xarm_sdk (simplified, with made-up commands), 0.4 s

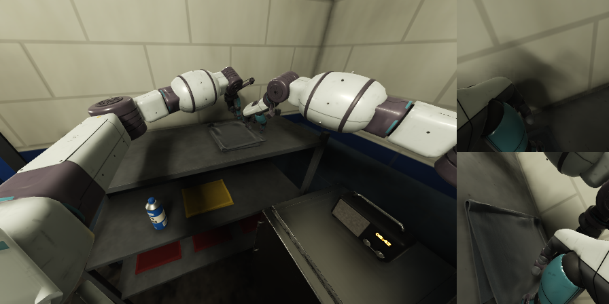R 784 207 1261, 41 -5 -91, 19 98 3, 22, tips 21 29 153, 22 87 155, 9 54 93. L 920 359 1262, 23 -20 -95, -70 -71 -2, 19, tips 21 -30 153, 22 -86 155, 9 -54 93. Head 25 33. Camera 116 38 1563, 76 35 -54, 42 -91 0
right.set_servo_cartesian([783.5, 206.7, 1261.0, 178.2, 24.5, 168.3])
right.set_gripper_position(154)
right.move_thumb(21.2, 28.8, 153.3)
right.move_index(22.2, 87.3, 154.6)
right.move_middle(8.9, 54.2, 92.6)
left.set_servo_cartesian([919.9, 358.8, 1261.6, -178.7, -17.5, -44.7])
left.set_gripper_position(138)
left.move_thumb(21.5, -30.4, 153.2)
left.move_index(22.4, -86.0, 154.7)
left.move_middle(8.8, -54.4, 93.0)
head.move(25.0, 33.0)

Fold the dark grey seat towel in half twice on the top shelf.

right.set_servo_cartesian([800.3, 190.5, 1247.1, 178.1, 24.5, 167.8])
right.set_gripper_position(153)
right.move_thumb(21.2, 28.9, 153.3)
right.move_index(21.8, 87.7, 155.0)
right.move_middle(8.9, 54.3, 92.8)
left.set_servo_cartesian([936.7, 342.2, 1247.0, -178.2, -17.6, -44.9])
left.move_thumb(21.4, -30.6, 153.2)
left.move_index(22.2, -85.6, 154.6)
left.move_middle(8.8, -54.5, 93.1)
